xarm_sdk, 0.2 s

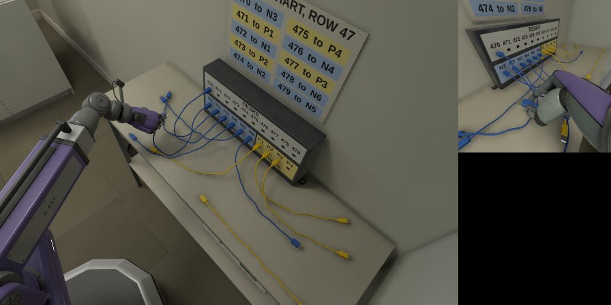R 591 366 105, 52 38 -76, 58 -81 -1, 0, tips 18 34 122, 21 58 122, 7 33 70, -8 28 65, -17 31 56. Base. Camera 419 -312 873, 33 46 -82, 85 -52 5
arm.set_servo_cartesian([590.7, 365.8, 104.5, -179.6, -40.2, 35.2])
arm.set_gripper_position(0)
arm.move_thumb(18.0, 34.0, 121.6)
arm.move_index(20.6, 58.0, 121.8)
arm.move_middle(6.7, 32.7, 69.9)
arm.move_ring(-8.1, 28.5, 64.7)
arm.move_little(-16.9, 31.1, 56.3)
base.move(0.0, 0.0, 0.0)

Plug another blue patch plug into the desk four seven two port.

arm.set_servo_cartesian([616.8, 330.6, 143.3, -179.7, -40.2, 28.4])
arm.move_thumb(21.2, 55.4, 112.3)
arm.move_index(19.9, 37.7, 113.8)
arm.move_middle(6.6, 32.5, 70.2)
arm.move_ring(-8.2, 28.6, 64.0)
arm.move_little(-16.3, 31.0, 57.9)
